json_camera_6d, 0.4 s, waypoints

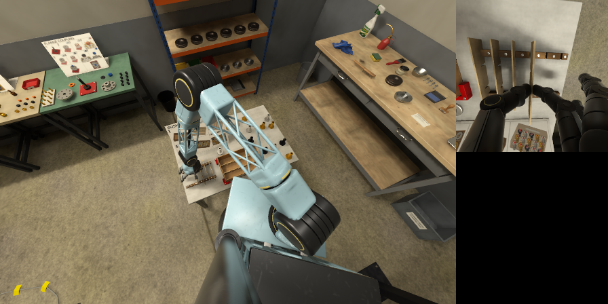R -242 144 1091, -7 45 89, -93 30 -23, 0, tips 0 -12 175, 30 97 175, 0 8 177, -30 97 175. Base. Head 13 65. Camera 1136, 0 -43 -90
{"arm": {"position": [-0.242, 0.144, 1.091], "rotation": [0.369, 0.843, -0.391, -0.926, 0.301, -0.225], "gripper": 0.000, "thumb": [0.000, -0.012, 0.175], "index": [0.030, 0.097, 0.175], "middle": [0.000, 0.008, 0.177], "ring": [-0.030, 0.097, 0.175]}, "base": [0.000, 0.000, 0.000], "head": [0.221, 1.131]}

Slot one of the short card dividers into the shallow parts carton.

{"arm": {"position": [-0.197, 0.113, 1.054], "rotation": [0.369, 0.842, -0.394, -0.927, 0.301, -0.224], "gripper": 0.000, "thumb": [0.000, 0.014, 0.161], "index": [0.030, 0.094, 0.176], "middle": [0.000, -0.031, 0.152], "ring": [-0.030, 0.094, 0.176]}, "base": [0.000, 0.000, 0.000], "head": [0.221, 1.130]}
